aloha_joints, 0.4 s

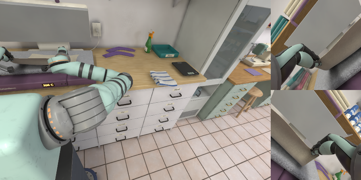R joints 58 48 -50 124 26 -99 105, 561 -122 762, 69 0 -73, 73 0 69, 0, tips 11 37 105, 18 42 105, 3 41 106. L joints 58 49 -51 124 26 -97 105, 564 127 762, 69 0 -73, -73 0 -69, 0, tips 13 -32 105, 18 -41 105, 3 -40 105. Torso joints 259. Base. Camera -162 -276 1133, 69 -30 -66, -29 -95 13
[1.014, 0.860, -0.884, 2.160, 0.451, -1.697, 1.831, 0.00, 0.013, -0.032, 0.105, 0.018, -0.041, 0.105, 0.003, -0.040, 0.105, 1.008, 0.833, -0.877, 2.161, 0.448, -1.722, 1.825, 0.00, 0.011, 0.037, 0.105, 0.018, 0.042, 0.105, 0.003, 0.041, 0.106, 0.259, 0.000, 0.000, 0.000]

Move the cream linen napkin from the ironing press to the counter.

[1.227, 0.861, -0.654, 2.204, 1.240, -2.140, 1.883, 0.00, 0.019, -0.071, 0.082, 0.014, -0.017, 0.090, 0.005, -0.027, 0.097, 1.213, 0.812, -0.631, 2.202, 1.240, -2.196, 1.890, 0.00, 0.018, 0.077, 0.081, 0.014, 0.016, 0.090, 0.005, 0.025, 0.097, 0.258, 0.000, 0.000, 0.000]
